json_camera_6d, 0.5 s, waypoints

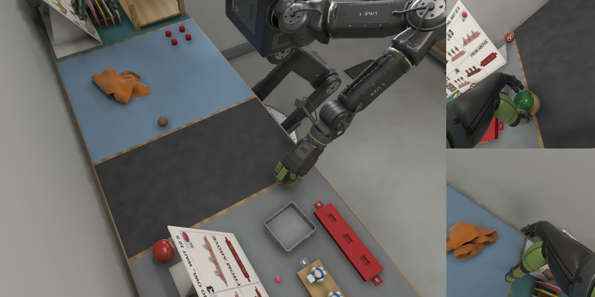R -423 -465 1052, 1 56 83, -89 38 -24, 96, tips 15 -12 123, 21 106 124, 4 106 125, -13 107 122, -28 104 102. L 195 69 920, 1 56 83, 79 -51 33, 58, tips 14 -10 124, 24 -83 126, 6 -83 126, -10 -41 61, -21 -39 55. Base. Camera 851, -1 -56 -83
{"right": {"position": [-0.423, -0.465, 1.052], "rotation": [0.454, 0.739, -0.498, -0.891, 0.382, -0.245], "gripper": 0.096, "thumb": [0.015, -0.012, 0.123], "index": [0.021, 0.106, 0.124], "middle": [0.004, 0.106, 0.125], "ring": [-0.013, 0.107, 0.122], "little": [-0.028, 0.104, 0.102]}, "left": {"position": [0.195, 0.069, 0.920], "rotation": [-0.612, -0.656, 0.443, 0.791, -0.512, 0.335], "gripper": 0.058, "thumb": [0.014, -0.010, 0.124], "index": [0.024, -0.083, 0.126], "middle": [0.006, -0.083, 0.126], "ring": [-0.010, -0.041, 0.061], "little": [-0.021, -0.039, 0.055]}, "base": [0.000, 0.000, 0.000]}

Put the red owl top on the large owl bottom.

{"right": {"position": [-0.423, -0.465, 1.052], "rotation": [0.454, 0.739, -0.499, -0.891, 0.382, -0.245], "gripper": 0.096, "thumb": [0.015, -0.012, 0.123], "index": [0.021, 0.106, 0.124], "middle": [0.004, 0.106, 0.125], "ring": [-0.013, 0.107, 0.122], "little": [-0.028, 0.104, 0.102]}, "left": {"position": [0.195, 0.057, 0.901], "rotation": [-0.611, -0.656, 0.443, 0.791, -0.511, 0.336], "gripper": 0.059, "thumb": [0.014, -0.009, 0.124], "index": [0.024, -0.084, 0.125], "middle": [0.006, -0.084, 0.126], "ring": [-0.010, -0.041, 0.064], "little": [-0.021, -0.039, 0.059]}, "base": [0.000, 0.000, 0.000]}
